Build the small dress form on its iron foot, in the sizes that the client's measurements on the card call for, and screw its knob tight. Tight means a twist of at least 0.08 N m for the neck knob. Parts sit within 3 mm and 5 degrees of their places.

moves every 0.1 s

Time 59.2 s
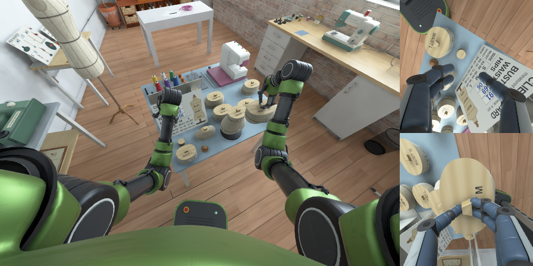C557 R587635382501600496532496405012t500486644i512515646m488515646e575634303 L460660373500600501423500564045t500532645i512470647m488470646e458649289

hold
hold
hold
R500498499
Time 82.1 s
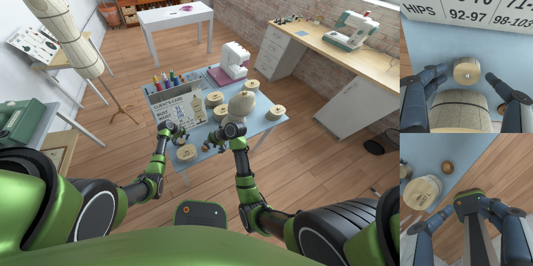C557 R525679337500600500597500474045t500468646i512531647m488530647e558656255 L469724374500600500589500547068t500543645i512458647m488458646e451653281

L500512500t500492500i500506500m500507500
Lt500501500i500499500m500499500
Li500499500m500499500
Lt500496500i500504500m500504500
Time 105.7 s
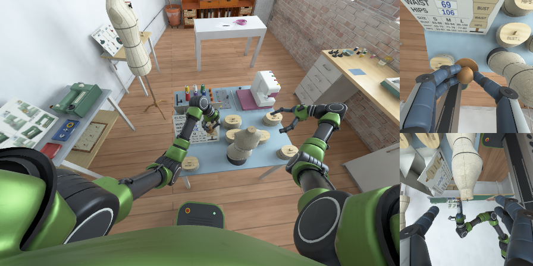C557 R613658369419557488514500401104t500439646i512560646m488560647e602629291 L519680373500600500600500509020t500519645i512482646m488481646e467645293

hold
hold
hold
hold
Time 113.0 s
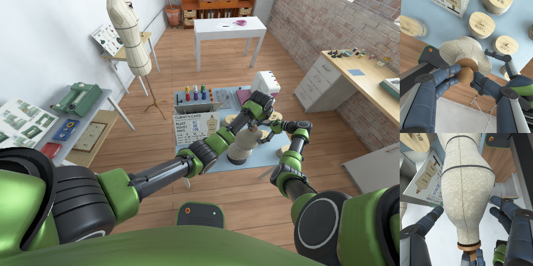C557 R594687367418557490512500401085t500449645i512551646m488551647e591641285 L582662366497600500589503546022t500520645i512481646m488480646e504622301

Rt500505500i500494500m500495500 Lt500503500i500497500m500497500
Rt500505500i500494500m500495500 Lt500504500i500496500m500496500
Rt500501500i500499500m500495500 Lt500505500i500494500m500494500
Rm500495500 Lt500504500m500496500
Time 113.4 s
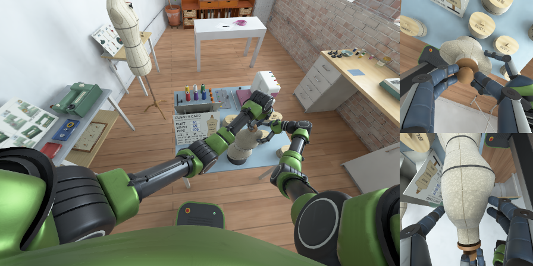C557 R594687367418557490512500401077t500452645i512547646m488545647e591641285 L582662366497600499589503546031t500524645i512477647m488476646e504622301

Rm500495500 Li500497500
Rm500495500
Rm500495500 L498499499499500500500t500503500i500498500m500498500
Rm500499500 L499498499497500504500
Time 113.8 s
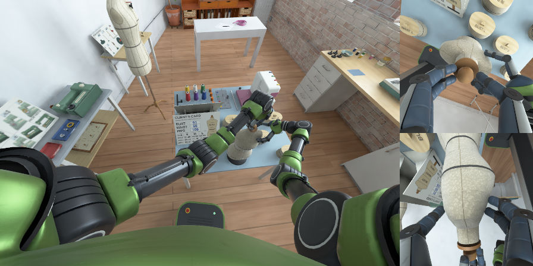C557 R594687367418557490512500401076t500451645i512547646m488541647e591641285 L582662366497600499589503545036t500527645i512474647m488474646e504622301

Rt500505500i500497500m500498500 L500498500495500509500
Rt500509500i500494500m500495500 L501497500494500512500
Rt500511499i500492500m500493499 L501498500493500513500t500497500i500502500m500503500
Rt500510500i500492500m500492499 L500499500493500514500i500503500m500502500
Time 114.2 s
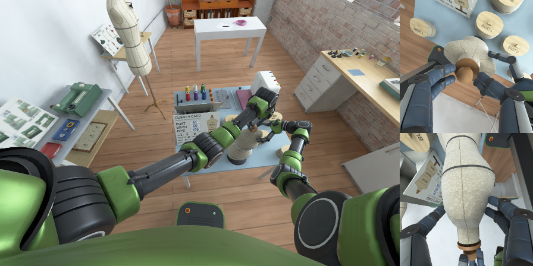C557 R594687367419557490512500401073t500453645i512546646m488541647e591641285 L582662366486599493588516545039t500529645i512473647m488473646e510612305

Rt500510500i500490500m500491499 L500500499493500513500m500502500
L498499498495500509500t500497500i500503500m500502500
Ri500491500 Lt500499500i500501500m500501500
hold
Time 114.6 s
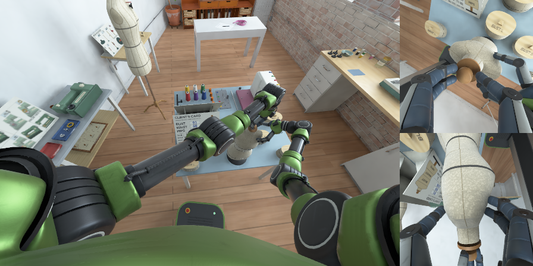C557 R594687367418557490512500401072t500453645i512546646m488540647e590641285 L582662366474596486585529543033t500526645i512476647m488475646e516597309

Lt500501500i500499500
hold
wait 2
Lt500499500
hold
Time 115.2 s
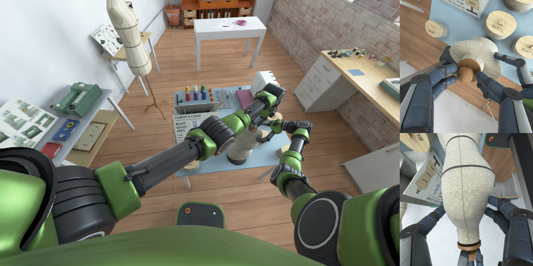C557 R594687367418557490512500401072t500453645i512546646m488540647e591641285 L582662366474596486585530543034t500527645i512475647m488475646e516597309

L497499497
hold
hold
hold
Li500504500m500504500
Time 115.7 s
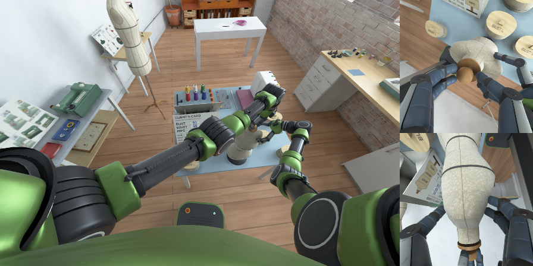C557 R594687367418557490512500401072t500453645i512546646m488540647e591641285 L582662366474596486585529543034t500527646i512475647m488475646e516598309

Li500505500
Li500505500m500505500
Lt500499500i500505500m500505500
L497499498500502500500t500499500i500505500m500500501
L498499497500512500500t500498500i500501500m500501500
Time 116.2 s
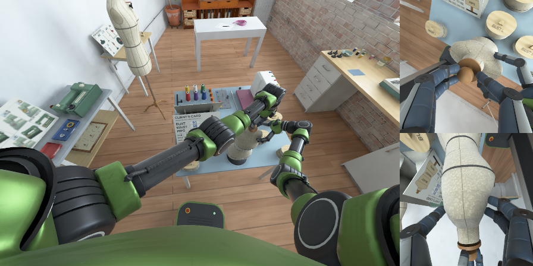C557 R594687367419557490512500401072t500453645i512546646m488540647e591641285 L582662366474596486585529543030t500527646i512480647m488479647e516598309

L498499496500526500500t500493498i500504498m500504498
L498499495500546500500t500490497i500506497m500508497
L497499494500562500500t500491498i500506498m500506498
L497499494499572500500
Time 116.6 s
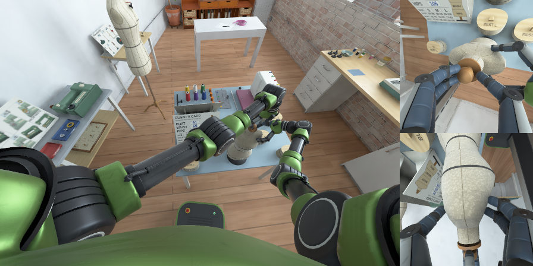C557 R594686367418557490512500401072t500453645i512546646m488540647e591641285 L582662365470595499595530503029t500527646i512481646m488480646e516598309

L496499494499576500500t500490497i500506498m500506498
L495499495499577500500t500489497i500507498m500507498
L495499495499577499500t500488497
L494499495499577500500
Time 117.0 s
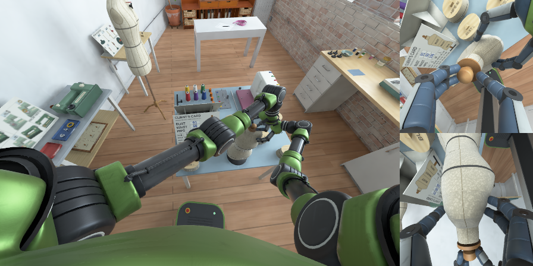C557 R594686367418557490512500401072t500453645i512545647m488540647e591641285 L582662365480596522563529428029t500527645i512481646m488480646e516598309

L493499496499577500500
L493499497499577500500
L493499498499577501500
L493499499499577501500
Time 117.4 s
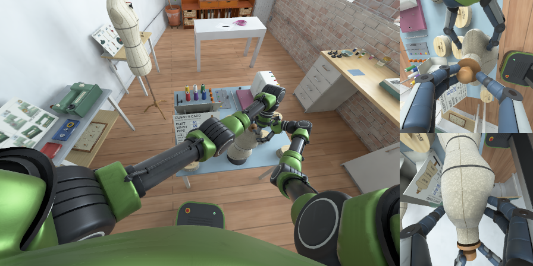C557 R594686367419557490512500401072t500453645i512545647m488539647e591641285 L581662365505596528484529405029t500526645i512481646m488480646e516598309

L494499500500577501500
L494499501500577500500
L494499501500577500500
L495499501500577500500
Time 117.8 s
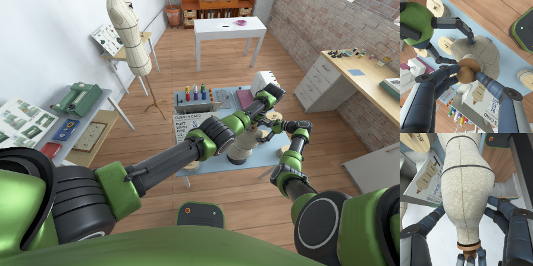C557 R594686367419557490512500401072t500453645i512545647m488539647e591641285 L581662365525596513417529452029t500526645i512481646m488480646e516598309

L496499502501577500500
L497499502501578500500
L498499502501578500500
L499499502501578500500
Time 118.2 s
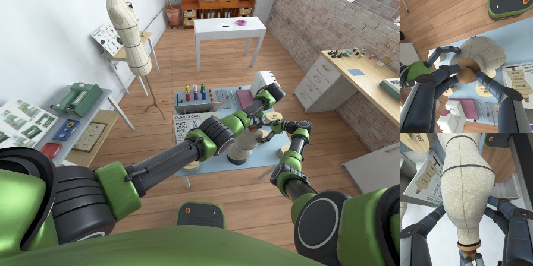C557 R594686366419557490512500401072t500453645i512545647m488540647e591641285 L581662366527596488411529534029t500526645i512481646m488480646e516597309

L500499502501578499500
L501500501501578499500
L502500501501577499500
L502500500500577499500
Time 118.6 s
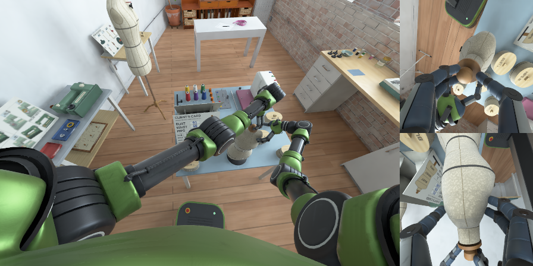C557 R594686366418557490512500401072t500454646i512546647m488540647e591641285 L581662366508595471471530591029t500526645i512481646m488480646e516597309

L502500499500575499500
L502500499500565498500
L501500498500552498500
L499500498500532499500t500491497i500504498m500504498
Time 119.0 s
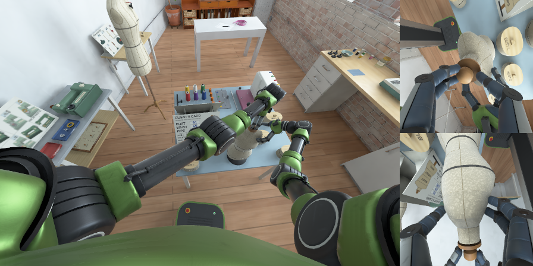C557 R594686366418557490512500401072t500454646i512546647m488540647e591641285 L582662366486595473543530585029t500526645i512481646m488480646e516597309

L498499498500516499500t500496499i500499499m500499499
Lt500499500i500495500m500495500
L497499498500500500500t500503500i500492500m500493500
L497497498500488500500t500505501i500490501m500491501
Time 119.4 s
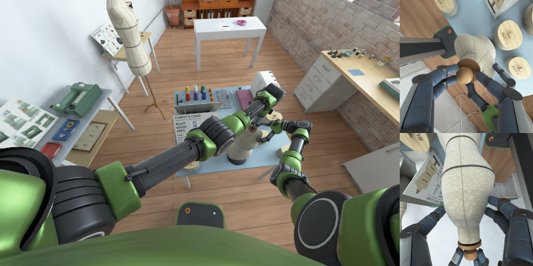C557 R594686367419557490512500401072t500454646i512546647m488540647e591641285 L582662366483596476554530579033t500526645i512476646m488476646e516598309

L496496499500473500500t500506500i500494500m500494500
L495495499500454500500t500503500m500497500
L494495498500438500500t500501500
L494496498501429500500t500499500
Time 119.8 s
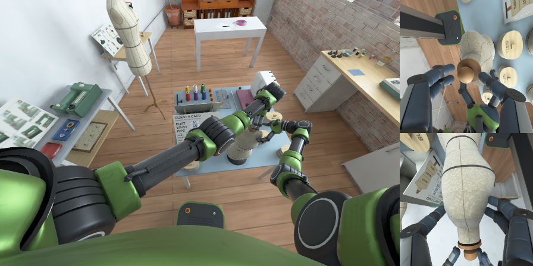C557 R594686367419557490512500401072t500454646i512546647m488540647e591641285 L581661366495595470515530594043t500531645i512471646m488470646e515598309

L494497498501425501500m500501500
L494498498501423501500
L494498497501423501500
L495499496501423501500
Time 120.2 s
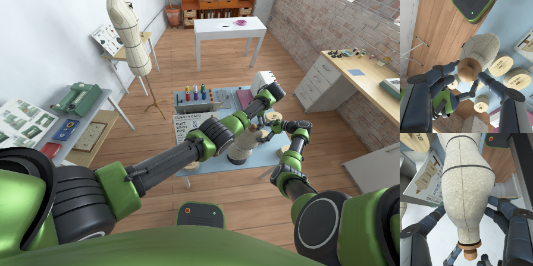C557 R594686367419557490512500401072t500454646i512546647m488540647e591641285 L581661366519595477437530572042t500530646i512471646m488471646e515599309

L495499495501423501500
L496499494500423501500
L496499494500423501500
L498499495500423501500
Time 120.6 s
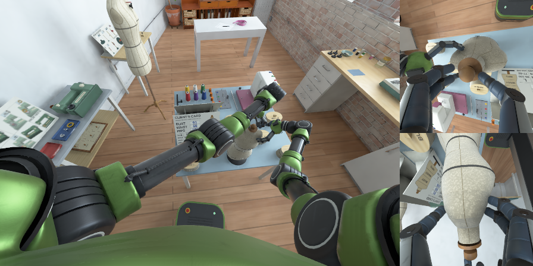C557 R594686367418557490512500401072t500454646i512546647m488540647e591641285 L581661365529596501404529497042t500530646i512471646m488471646e515599308

L499499496500423502500
L499498496500423501500
L498498495500423501500
L498499495500423500500
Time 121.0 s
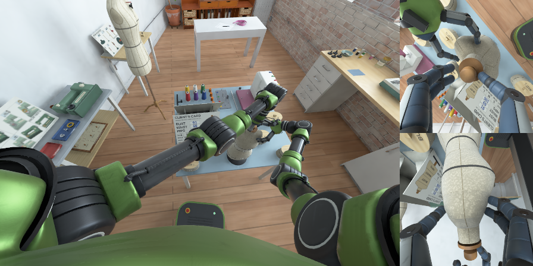C557 R594686367418557490512500401072t500454646i512546647m488540647e591641285 L581661365517596524442529424042t500530646i512471646m488471646e516597309

L499499496500423500500
L499498497499423500500
L500498498499423500500
L500499498500423500500
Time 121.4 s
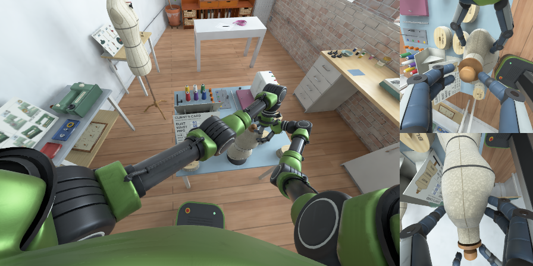C557 R594686367419557490512500401072t500454646i512546647m488540647e591641285 L581661365492596528522529407042t500530646i512471646m488471646e516597309

L501499499500423500500
L501499500501423499500
L500498501501423499500t500497500i500503500m500502500
L499500501501423499500t500496499i500502500
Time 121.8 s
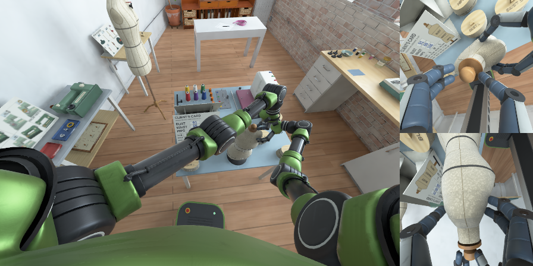C557 R594686367418557490512500401072t500454646i512546647m488540647e591641285 L582661365472595512586530459042t500530646i512471646m488472646e516596309

L499500501501425499500t500497500i500503500m500503500
L499502501501435499500i500501500m500501500
L499502500501449499500t500495499i500504499m500504499
L499502499501468499500t500499500i500501500m500501500
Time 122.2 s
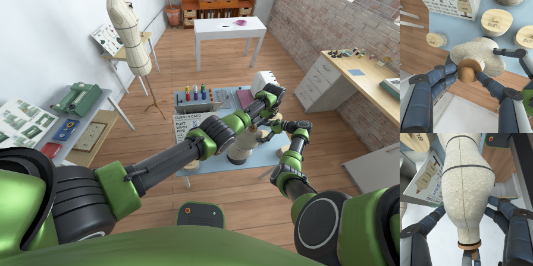C557 R594686367419557490512500401072t500454646i512546647m488540647e591641285 L582662366472595489590530531035t500526645i512474646m488474646e516597309

Lt500495499i500504500m500504500
Lt500499500i500500501m500500501
L497499498t500495499i500504500m500503500
Lt500502501i500500501m500499500
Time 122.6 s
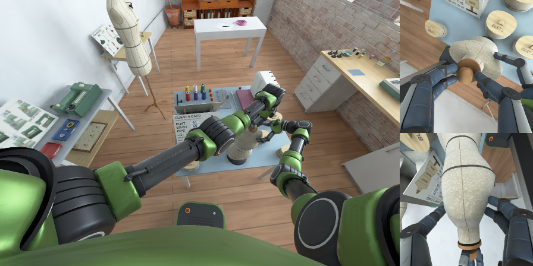C557 R594686367418557490512500401072t500454646i512546647m488540647e591641285 L582662366474596486585529544030t500523645i512476647m488476646e516597309

Lt500503501
Lt500497501i500505500m500504500
hold
Li500506499
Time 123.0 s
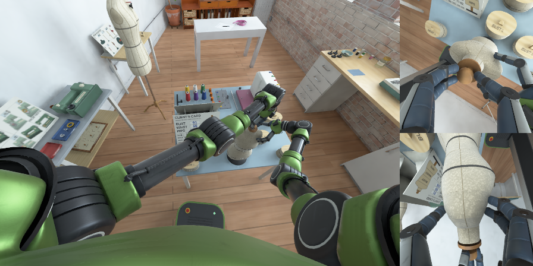C557 R594686367418557490512500401072t500454646i512546647m488540647e591641285 L582662366474596486585529543025t500521646i512479647m488478646e516598309

Lt500500499i500506500m500499500
L498499497500506500500t500497499i500502500m500501500
L498499497500519500500t500493498i500504499m500505499
L498499496500536500500t500491497i500505497m500506498
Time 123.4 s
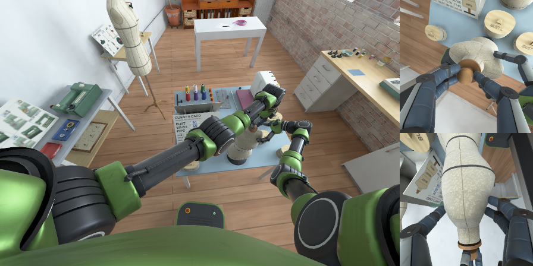C557 R594686367418557490512500401072t500454646i512546647m488540647e591641285 L582662366472596489590530533023t500520645i512481647m488479647e516597309

L498499495500554500500t500493498i500505498m500505499
L497499494499567500500t500493498i500505498
L497499494499574500500t500493498m500505498
L496499494499577499500t500492497i500506498m500506498
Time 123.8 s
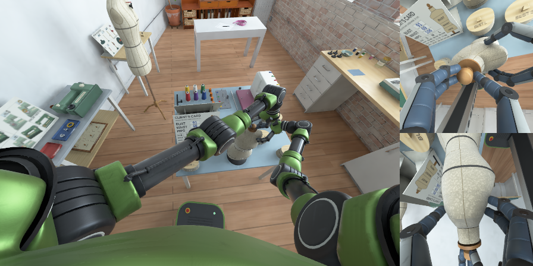C557 R594686367418557490512500401072t500454646i512546647m488540647e591641285 L582663365472595511588530463022t500520645i512482646m488480646e516597309

L495499494499577499500t500491497i500507498m500507498
L494499495499577499500t500490497m500508498
L494498496498577500500
L493498497498577500500
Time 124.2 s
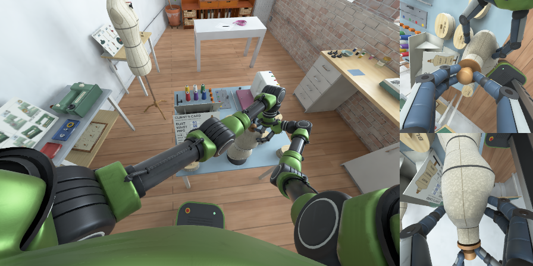C557 R594686367418557490512500401072t500454646i512546647m488540647e591641285 L582663365491596528526529408021t500519645i512482646m488480646e516598309

L493498497498577500500
L493499498499577500500
L493499499499577500500
L493499499500577501500
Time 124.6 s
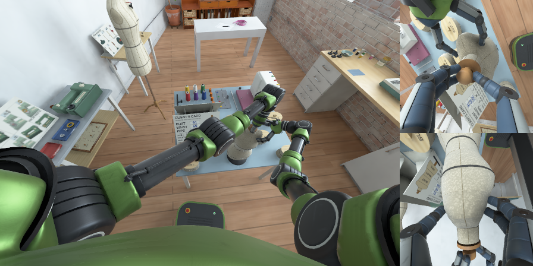C557 R594686367419557490512500401072t500453645i512545647m488540647e591641285 L581663365517596523445529421021t500519645i512482646m488480646e516598309

L494499500500577501500
L494499501500577501500
L495499502500577501500
L496499502500577500500
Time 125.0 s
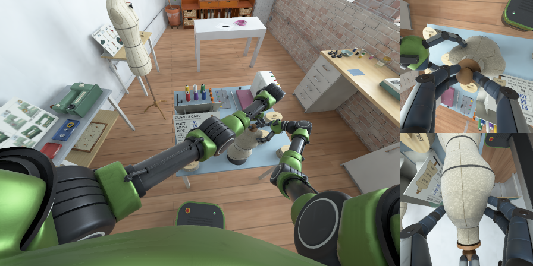C557 R594686367418557490512500401072t500453645i512545647m488540647e591641285 L581663366529596502405529493021t500519645i512482646m488480646e516598309

L497499501500577500500
L498499501500577500500
L499499501501578500500
L500499501501578500500
